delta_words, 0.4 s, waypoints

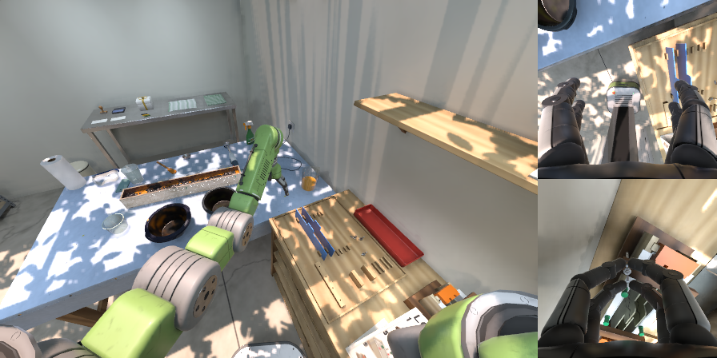R 788 694 -14, 0 100 -1, -62 0 -79, 2, tips 19 -9 145, 18 9 145, -18 9 145, -18 -9 145. L -1 556 520, 0 100 0, 100 0 6, 126, tips 18 74 147, 18 -74 147, -18 -74 147, -18 74 147. Base. Camera 850, 0 68 73, 100 0 0

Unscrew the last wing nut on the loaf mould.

R down 2 tipaway 0 open 28t500485501i500515501m500514501r500485501 L right 1 B500500500
